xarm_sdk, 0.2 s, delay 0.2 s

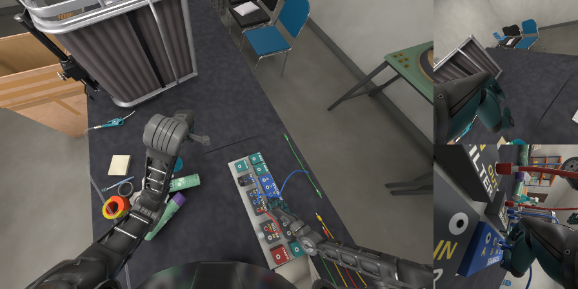R 228 -320 72, 83 -16 -53, 19 98 0, 1, tips 16 36 106, 19 59 108, 7 45 62, -10 43 55. L 450 91 419, 0 0 -100, -100 0 0, 11, tips 18 -28 106, 18 -65 107, 6 -43 75, -10 -41 66. Base. Head 0 69. Camera 216 0 895, 36 0 -93, 0 -100 0
right.set_servo_cartesian([228.3, -320.3, 72.5, 179.6, 57.7, 168.6])
right.set_gripper_position(12)
right.move_thumb(15.6, 35.6, 105.5)
right.move_index(18.6, 59.1, 107.9)
right.move_middle(6.6, 45.0, 62.2)
right.move_ring(-10.0, 43.0, 55.2)
left.set_servo_cartesian([450.3, 90.9, 419.1, 180.0, 0.0, -90.0])
left.set_gripper_position(96)
left.move_thumb(17.5, -28.4, 106.3)
left.move_index(17.6, -65.4, 107.4)
left.move_middle(6.2, -43.1, 74.6)
left.move_ring(-10.1, -40.8, 65.8)
base.move(0.0, 0.0, 0.0)
head.move(0.0, 68.7)

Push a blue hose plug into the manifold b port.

right.set_servo_cartesian([220.2, -318.0, 69.4, 179.6, 57.8, 168.6])
right.set_gripper_position(4)
right.move_thumb(17.1, 43.5, 101.7)
right.move_index(20.1, 50.2, 103.1)
right.move_middle(6.6, 45.0, 62.6)
right.move_ring(-10.0, 43.5, 55.5)
left.set_servo_cartesian([450.4, 90.8, 419.1, 180.0, 0.0, -90.0])
left.set_gripper_position(100)
left.move_thumb(17.2, -27.8, 106.4)
left.move_index(17.6, -65.4, 107.3)
left.move_middle(6.2, -43.2, 74.7)
left.move_ring(-10.1, -40.8, 65.9)
base.move(0.0, 0.1, 0.0)
